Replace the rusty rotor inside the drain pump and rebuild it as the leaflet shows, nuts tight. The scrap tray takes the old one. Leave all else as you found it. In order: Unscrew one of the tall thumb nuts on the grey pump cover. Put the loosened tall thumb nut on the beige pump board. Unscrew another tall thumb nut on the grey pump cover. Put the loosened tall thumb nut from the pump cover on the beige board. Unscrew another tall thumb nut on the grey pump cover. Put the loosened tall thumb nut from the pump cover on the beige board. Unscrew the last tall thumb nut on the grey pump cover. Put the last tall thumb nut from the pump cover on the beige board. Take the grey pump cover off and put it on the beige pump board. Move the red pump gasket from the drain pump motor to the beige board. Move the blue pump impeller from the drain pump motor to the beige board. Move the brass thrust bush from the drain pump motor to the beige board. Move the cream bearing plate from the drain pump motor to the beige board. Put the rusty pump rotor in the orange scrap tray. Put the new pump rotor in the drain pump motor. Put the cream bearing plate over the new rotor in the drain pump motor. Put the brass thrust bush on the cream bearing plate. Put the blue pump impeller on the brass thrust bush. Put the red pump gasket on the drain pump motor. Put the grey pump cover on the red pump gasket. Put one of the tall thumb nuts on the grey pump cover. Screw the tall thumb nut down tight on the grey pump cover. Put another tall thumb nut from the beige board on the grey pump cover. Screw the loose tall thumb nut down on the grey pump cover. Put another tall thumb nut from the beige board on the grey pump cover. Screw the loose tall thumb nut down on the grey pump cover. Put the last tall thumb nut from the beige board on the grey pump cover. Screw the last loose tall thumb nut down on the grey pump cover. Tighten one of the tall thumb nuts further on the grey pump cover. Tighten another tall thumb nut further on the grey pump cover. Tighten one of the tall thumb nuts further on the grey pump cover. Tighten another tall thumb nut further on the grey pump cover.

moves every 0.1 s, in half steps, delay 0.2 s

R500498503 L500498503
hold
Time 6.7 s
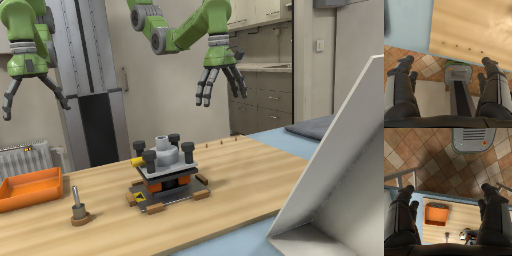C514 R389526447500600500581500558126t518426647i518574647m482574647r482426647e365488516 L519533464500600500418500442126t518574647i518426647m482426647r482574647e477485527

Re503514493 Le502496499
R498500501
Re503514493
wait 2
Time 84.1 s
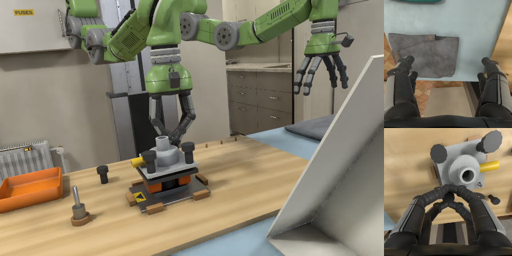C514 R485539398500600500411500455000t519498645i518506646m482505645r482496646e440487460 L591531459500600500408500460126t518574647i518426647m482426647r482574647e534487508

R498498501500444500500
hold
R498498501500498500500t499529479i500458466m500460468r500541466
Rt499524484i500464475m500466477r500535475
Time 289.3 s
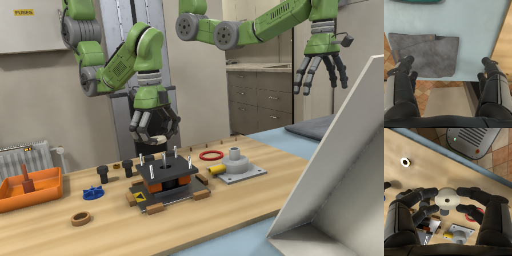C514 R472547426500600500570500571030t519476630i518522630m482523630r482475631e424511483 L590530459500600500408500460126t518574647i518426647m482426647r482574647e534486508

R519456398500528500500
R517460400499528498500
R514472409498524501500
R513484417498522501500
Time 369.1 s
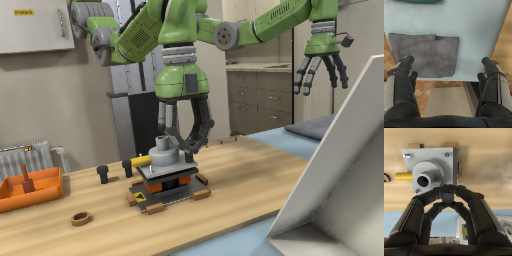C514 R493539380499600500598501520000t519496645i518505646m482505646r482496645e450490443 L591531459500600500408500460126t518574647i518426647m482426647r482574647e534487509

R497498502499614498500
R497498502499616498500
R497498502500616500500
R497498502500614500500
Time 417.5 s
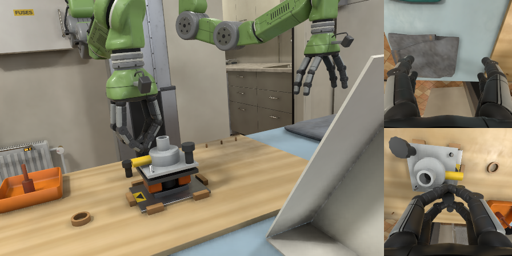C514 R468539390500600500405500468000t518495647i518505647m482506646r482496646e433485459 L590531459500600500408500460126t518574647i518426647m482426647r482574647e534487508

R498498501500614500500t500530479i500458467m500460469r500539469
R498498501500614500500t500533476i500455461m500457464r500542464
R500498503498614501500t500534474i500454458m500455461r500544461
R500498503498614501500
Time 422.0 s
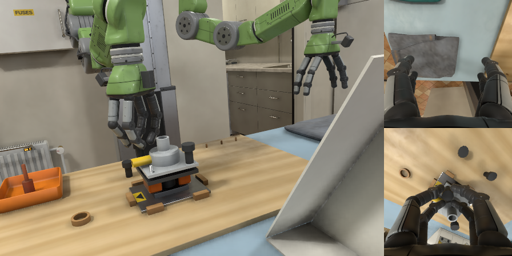C514 R468537390500600500530500595010t518486646i518513646m482513647r482487647e434492457 L590531459500600500408500460126t518574647i518426647m482426647r482574647e534487509

R497500502499384498500
R498500501499384498500
R498498501500382500500
R498498501500382500500
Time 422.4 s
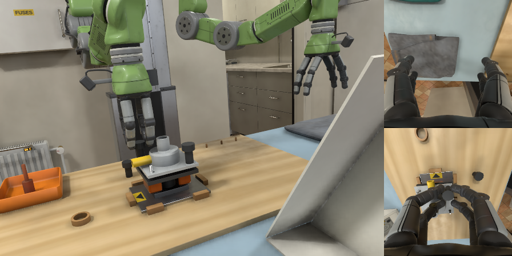C514 R468537390500600500445500584010t518486646i518513646m482513647r482487647e434489458 L590530459500600500408500460126t518574647i518426647m482426647r482574647e534487509

R498500501500384500500
R498500501500384500500
R498502501500384500500
R498508504499384498500
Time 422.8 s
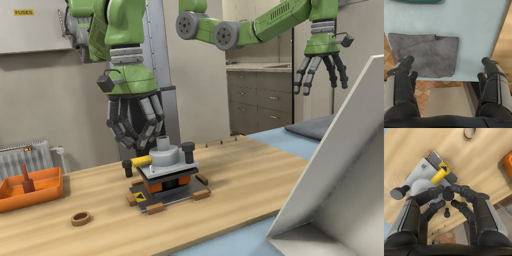C514 R468538390500600500400500499010t518486646i518513646m482513647r482487647e434485458 L590531459500600500408500460126t518574647i518426647m482426647r482574647e534487508

R497508502499382498500
R498506501500390500500
R498504501500432500500
hold
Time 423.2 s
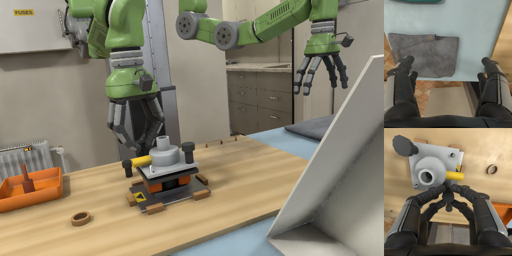C514 R468539390500600500429500430009t518488646i518513646m482513647r482487647e433483459 L590530459500600500408500460126t518574647i518426647m482426647r482574647e534487509

Rt500499501
hold
Rt500501501i500498500m500497500r500503500
R498500501500500500500t500504500i500496500m500495500r500506500
Rt500505500m500495500
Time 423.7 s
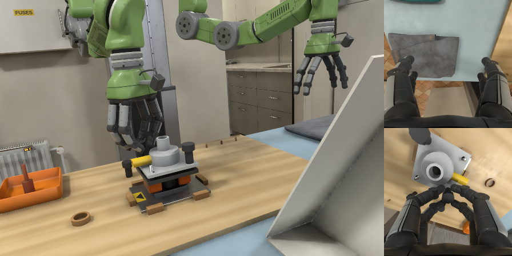C514 R468539390500600500436500423008t518488647i518512646m482512647r482488647e433482459 L590530459500600500408500460126t518574647i518426647m482426647r482574647e534487508

Rt500505500i500496501m500495500r500506500
R498498501500504500500t500505500i500496500m500495500r500505500
R500498503500522500500i500495500m500495500
R500500503500544500500t500506497i500491496m500490495r500511495
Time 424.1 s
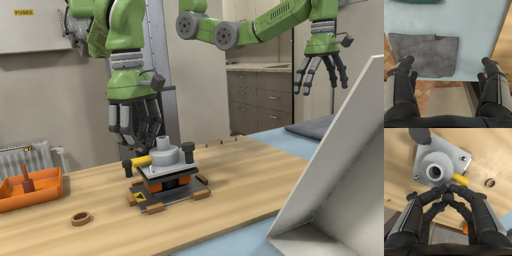C514 R468539390500600500435500424000t518493647i518508647m482508647r482493648e433482459 L590531459500600500408500460126t518574647i518426647m482426647r482574647e534487508

R498500501500576500500t500517491i500476486m500474485r500526485
R498498501500602500500t500526484i500464475m500463474r500536474
R498498501500612500500t500531479i500459468m500457467r500542466
R498498501500614500500t500533476i500456464m500455462r500544462
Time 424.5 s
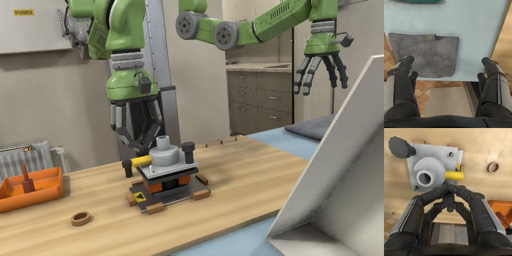C514 R468540390500600501405500468000t518495646i518505646m482506646r482496646e433485459 L590530459500600500408500460126t518574647i518426647m482426647r482574647e534487508

R498498501500614500500t500534474i500455461m500454459r500545459
R498498501498614501500t500533475
R498498501498614501500m500454460
R498498501500614500500
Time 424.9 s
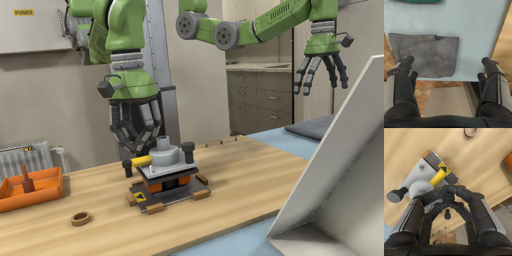C514 R468540390500600500415500552000t518496646i518505646m482506646r482497646e434489458 L590531459500600500408500460126t518574647i518426647m482426647r482574647e534487509

R500498503500614500500
R500498503500616500500
R500498503500614500500
R500498503500614500500
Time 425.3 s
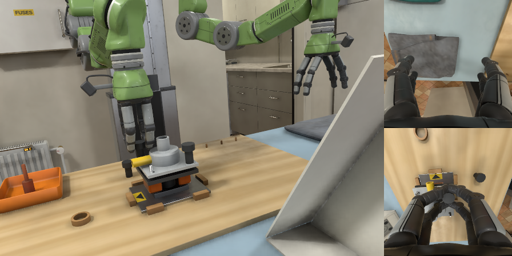C514 R468540390500600500485500599000t518496646i518505646m482506646r482497646e434492458 L590530459500600500408500460126t518574647i518426647m482426647r482574647e534487509

R500498503500614500500
R500498503500616500500
R500498503500614500500
R501498502500614500500
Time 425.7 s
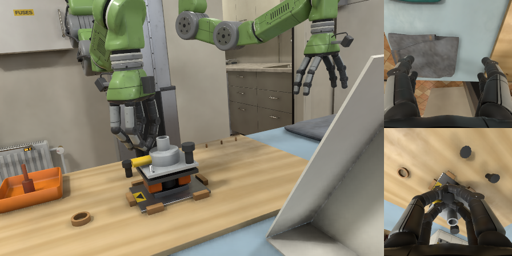C514 R468540390500600500566500575000t518496646i518505646m482505646r482497646e434496457 L590530459500600500408500460126t518574647i518426647m482426647r482574647e534487509

R501498502500614500500
R501498502500614500500
R501498502500614500500
R501498502500616500500
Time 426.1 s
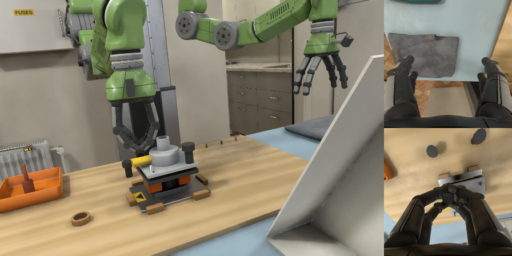C514 R468540390499600500599501487000t518496646i518505646m482505646r482497646e435499456 L590530459500600500408500460126t518574647i518426647m482426647r482574647e534487509

R501498502500614500500
R500498500499614498500
R500498500499614498500
R501498502500614500500
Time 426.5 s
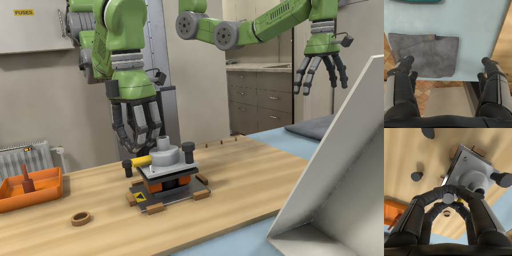C514 R468540390500600500562500422000t518496646i518505646m482505646r482497646e435501456 L590530459500600500408500460126t518574647i518426647m482426647r482574647e534487508

R500498500500616500500
R500498500500606500500
R498498501500566500500
hold
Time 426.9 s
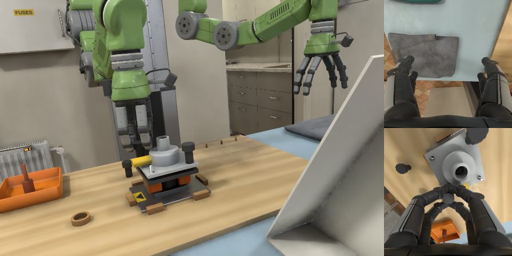C514 R468540390500600501483501402000t518496646i518505646m482505646r482497646e435503455 L590530459500600500408500460126t518574647i518426647m482426647r482574647e534487508

R500498500500504500500
Re498482504
Re499484506
hold
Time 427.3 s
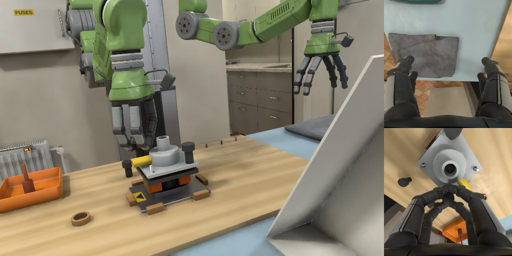C514 R468540390500600501472501404000t518496646i518505646m482505646r482497646e435503455 L590530459500600500408500460126t518574647i518426647m482426647r482574647e534487508

hold
Ri500456463r500544461
Rt501523484i500466475m500464474r500534474
R498496501t500503495i500490493m500489492r500509492
Rt500488501i500510501m500509500r500489500
Rt500488501i500512501m500512500r500487500
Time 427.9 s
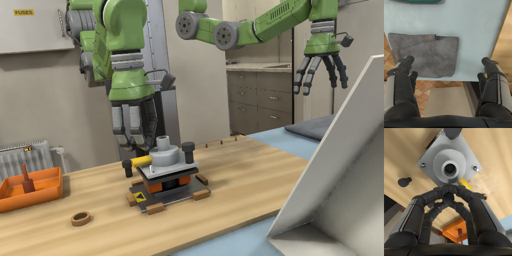C514 R468540390500600501472501404000t518495645i518505645m482506646r482496646e435503455 L590530459500600500408500460126t518574647i518426647m482426647r482574647e534487508

Ri500512502r500488502
Rm500507501r500491502
Rr500497501
hold
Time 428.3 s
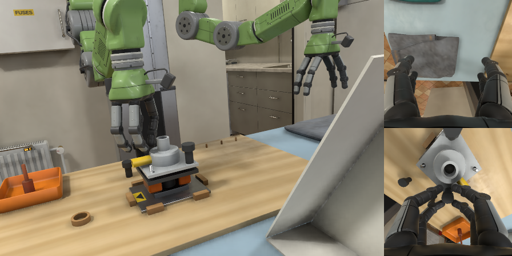C514 R468540390500600501472501404017t518483646i518516646m482517646r482483646e435503455 L590531459500600500408500460126t518574647i518426647m482426647r482574647e534487509

R498494501
R498490501
R500484503
R498478504
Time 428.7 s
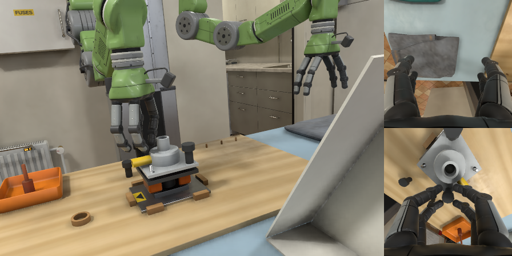C514 R468539390500600501472501404018t518483646i518517646m482517646r482483647e435502455 L590531459500600500408500460126t518574647i518426647m482426647r482574647e534487509

R497470502
R497468502500496500500
R496480505500476500500
R493492510500452500500
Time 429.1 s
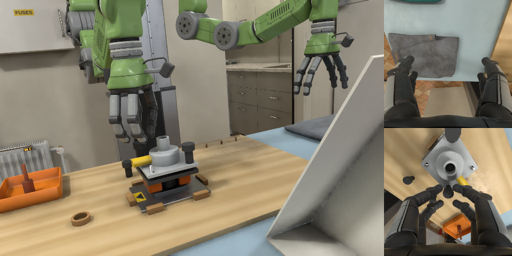C514 R468533390500600500474500404018t518483646i518517646m482517646r482483647e436499454 L590531459500600500408500460126t518574647i518426647m482426647r482574647e534487509

R489498515500426500500
R486500518500406500500
R487500519500396500500
R485498520500390500500
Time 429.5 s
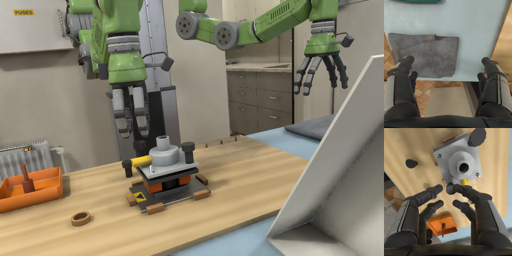C514 R467532393500600500526500403018t518483646i518517646m482517646r482483647e434497458 L590531459500600500408500460126t518574647i518426647m482426647r482574647e534487509

R485498520500388500500
R485500520500388500500
R485500520501388502500
R485500520501388502500
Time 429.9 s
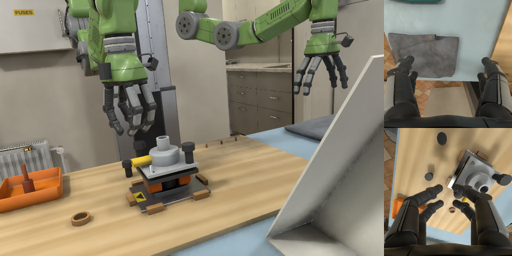C514 R464532397500600500590500456018t518483646i518517646m482517646r482483647e431495463 L590530459500600500408500460126t518574647i518426647m482426647r482574647e534487508

R485508520500386500500
R484518519500388500500
R485528520500388500500
R487534519500388500500
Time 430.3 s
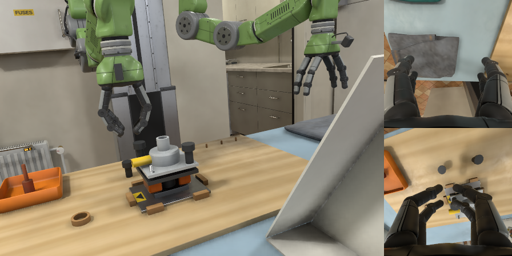C514 R460534401500600500592500539018t518483646i518517646m482517646r482483647e428493468 L590531459500600500408500460126t518574647i518426647m482426647r482574647e534487508

R485534520500388500500
R485534520500390500500
R487532519500400500500
R488526518500412500500
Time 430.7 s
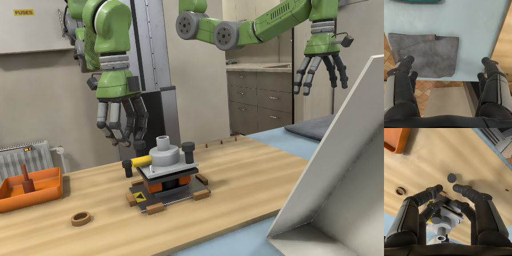C514 R457542405500600500531500595018t518483646i518517646m482517646r482483647e425493474 L590531459500600500408500460126t518574647i518426647m482426647r482574647e534487508

R490522514500426500500
R492520513500440500500
R494514509499456498500
R495508506499468498500
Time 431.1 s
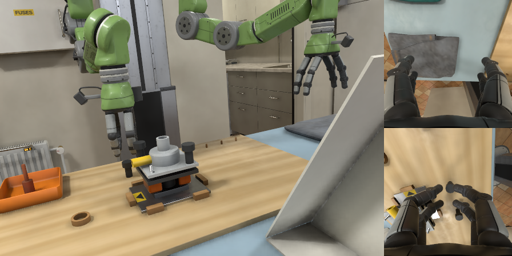C514 R456547408500600500474500596018t518483646i518517646m482517646r482483647e423493478 L590530459500600500408500460126t518574647i518426647m482426647r482574647e534487508

R496504505500484500500
hold
hold
R498498501
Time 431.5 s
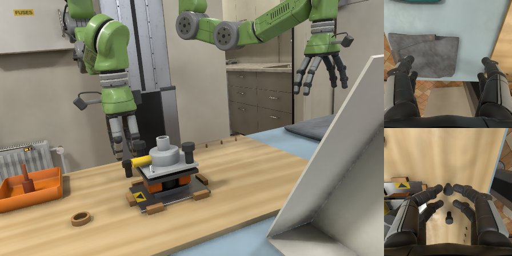C514 R455549409500600500460500592018t518483646i518517646m482517646r482483647e423494479 L590531459500600500408500460126t518574647i518426647m482426647r482574647e534487508

R498500501
R498516501
R498530501
R498528504
R498520501
R498514501
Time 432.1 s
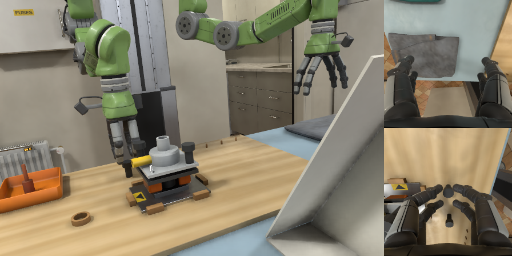C514 R455554409500600500460500592018t518483646i518517646m482517646r482483647e423495479 L590530459500600500408500460126t518574647i518426647m482426647r482574647e534487508

R498510501
hold
hold
hold
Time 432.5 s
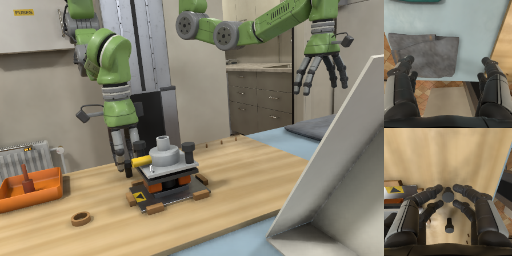C514 R455556409500600500460500592018t518483646i518517646m482517646r482483647e423496479 L590530459500600500408500460126t518574647i518426647m482426647r482574647e534487508

Rt500504500i500495500m500496500r500505500
hold
Rt500504500m500496500r500505500
Rt500504500i500495500m500496500r500506500
Rt500504500i500495500m500496500r500505500
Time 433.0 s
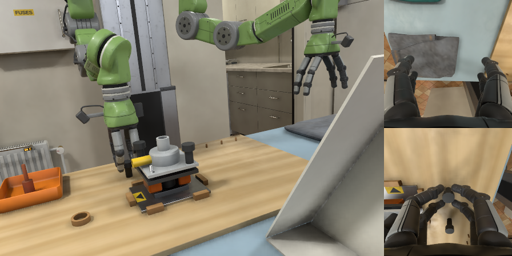C514 R455556409500600500460500592010t518487646i518513647m482514646r482487647e423496479 L590530459500600500408500460126t518574647i518426647m482426647r482574647e534487508

Rt500504500i500495500m500496500r500506500
Rt500504500i500495500m500496500r500506500
Rt500504500i500495500m500496500
Rt500504500m500495500
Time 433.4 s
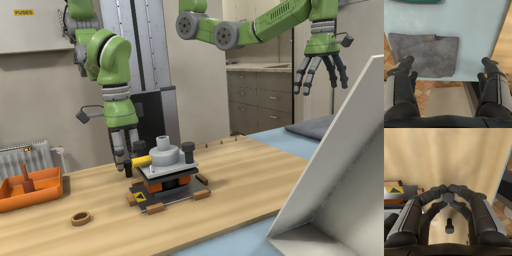C514 R455556409500600500460500592000t518492646i518508647m482510646r482493647e423496479 L590530459500600500408500460126t518574647i518426647m482426647r482574647e534487508

Rt500502500i500499499m500497500r500502499
Rt500504499i500493497m500494498r500508497
Rt500508496i500487494m500489495r500513494
Rt500510495i500484493m500486493r500516492
hold
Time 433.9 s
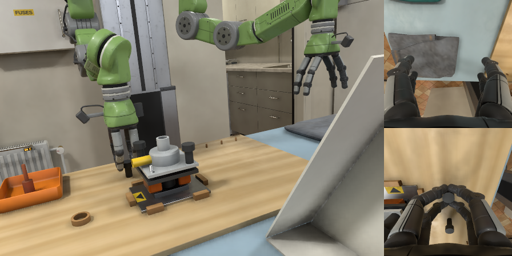C514 R455556409500600500460500592000t518494647i518507647m482507647r482495647e423496479 L590530459500600500408500460126t518574647i518426647m482426647r482574647e534487508

hold
R500496503
R500494503
R498490501
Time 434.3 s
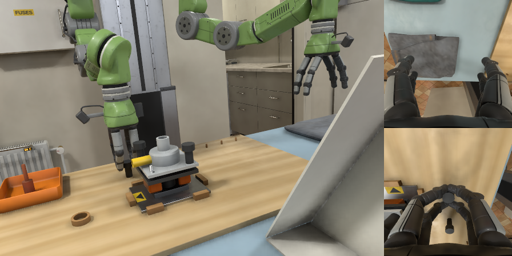C514 R455556409500600500460500592000t518495646i518506647m482507646r482496647e423496479 L590530459500600500408500460126t518574647i518426647m482426647r482574647e534487508

R498486501
R498482501
R498474501500496500500
R501464494500486500500
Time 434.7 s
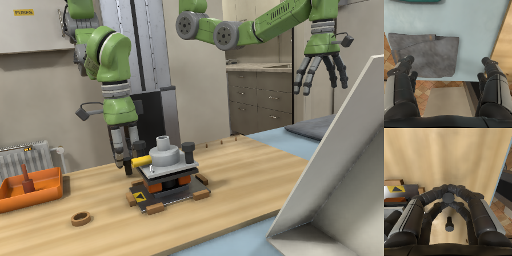C514 R455554409500600500460500592000t518495646i518506647m482507646r482496647e423495479 L590531459500600500408500460126t518574647i518426647m482426647r482574647e534487508

R507452485500474500500
R514432475500458500500
R518414467500442500500
R523410457500424500500
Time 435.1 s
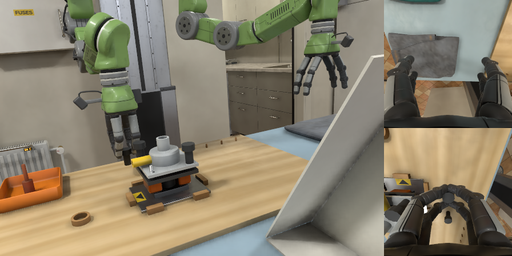C514 R456545407500600500447500585000t518495646i518506647m482507646r482496647e424490475 L590530459500600500408500460126t518574647i518426647m482426647r482574647e534487508

R528418446500408500500
R532444441500396500500
R535472438500390500500
R534486437500388500500
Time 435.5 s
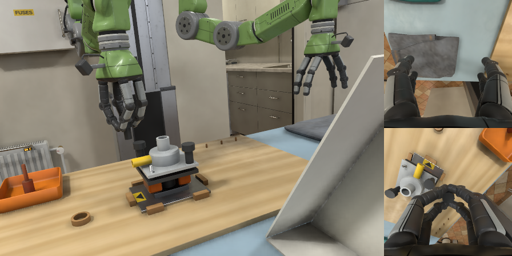C514 R462527396500600500408500538000t518495646i518506647m482507646r482496647e431477463 L590530459500600500408500460126t518574647i518426647m482426647r482574647e534487508

R534490437499388498500
R533496442498396497500
R527502449498406497500
R520514459499424498500e520494459
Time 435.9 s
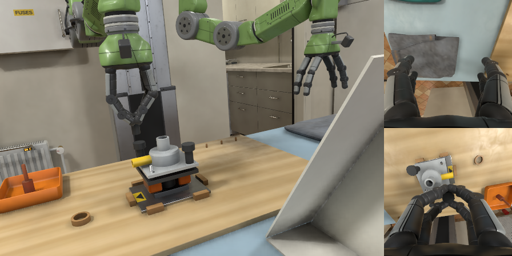C514 R471524382500600501410500456000t518495646i518506647m482507646r482496647e438469449 L590531459500600500408500460126t518574647i518426647m482426647r482574647e534487509

R516528467499440498500
R511536480497462500500
R503534490496480498500
R499528498
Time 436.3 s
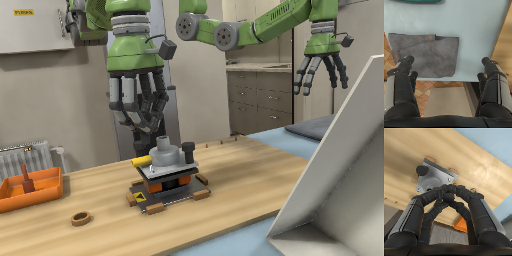C514 R476529373499600501446501416000t518495646i518506647m482507646r482496647e441468442 L591530459500600500408500460126t518574647i518426647m482426647r482574647e534487509

R497520502499498498500
R497512502
R498508501
hold
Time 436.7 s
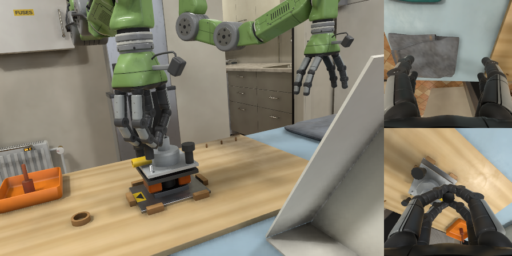C514 R476534372500600500450500413000t518495646i518506647m482507646r482496647e441470442 L590530459500600500408500460126t518574647i518426647m482426647r482574647e534487509

hold
hold
hold
hold
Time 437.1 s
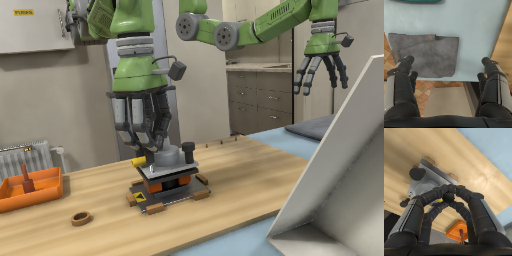C514 R476534372500600500450500414000t518495646i518506647m482507646r482496647e441470442 L590531459500600500408500460126t518574647i518426647m482426647r482574647e534487508

hold
R497498502
hold
hold
R498498504
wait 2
R497500502
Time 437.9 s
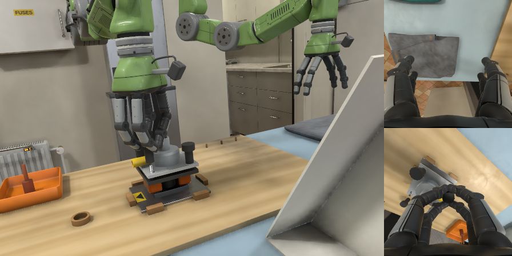C514 R476534373500600500450500414000t518495646i518506647m482507646r482496647e441471442 L590531459500600500408500460126t518574647i518426647m482426647r482574647e534487508

R496502501
R498504501
R498506501
R498508501
R498510501
